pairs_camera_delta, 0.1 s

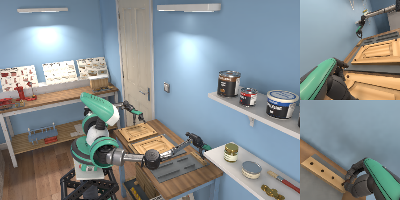R 388 408 1672, 3 92 38, 88 -20 42, 6, tips 16 37 125, 23 58 125, 6 57 125, -10 42 57, -22 41 52. L -92 209 2087, 23 97 1, -86 20 46, 72, tips 15 12 123, 15 -105 124, 6 -44 74, -10 -40 66, -21 -40 59. Base. Camera 1089, -2 -93 -38

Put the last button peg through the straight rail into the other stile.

R: position x=-9 y=-3 z=+3 rotation rx=+0.0 ry=-0.7 rz=-0.3 grip=-6 thumb thumb_x=-2 thumb_y=+6 thumb_z=-2 index index_x=-1 index_y=-1 index_z=-1 middle middle_x=+0 middle_y=-5 middle_z=-2 ring ring_x=+0 ring_y=+0 ring_z=+0 little little_x=+0 little_y=+0 little_z=+0 | L: position x=+0 y=+0 z=+0 grip=-1 thumb thumb_x=+0 thumb_y=-1 thumb_z=+0 index index_x=+0 index_y=+0 index_z=+0 middle middle_x=+0 middle_y=+0 middle_z=+0 ring ring_x=+0 ring_y=+0 ring_z=+0 little little_x=+0 little_y=+0 little_z=+0 | base forward=+0 left=+0 turn_left=+0.0
